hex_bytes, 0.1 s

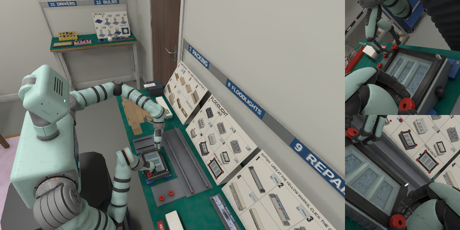R -84 863 510, -1 100 0, 98 1 20, 21, tips 12 22 104, 18 55 105, 3 56 105. L -55 863 683, 0 100 1, -8 -1 100, 18, tips 13 -25 104, 18 -55 105, 3 -57 105. Base. Camera 920, 3 67 74, 100 -4 0

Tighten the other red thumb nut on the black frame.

7F87FE8097FE800557B037FA7E88037FF80F8007FF8148008008008008007FAAABF6B800800800800800800800800800800800800
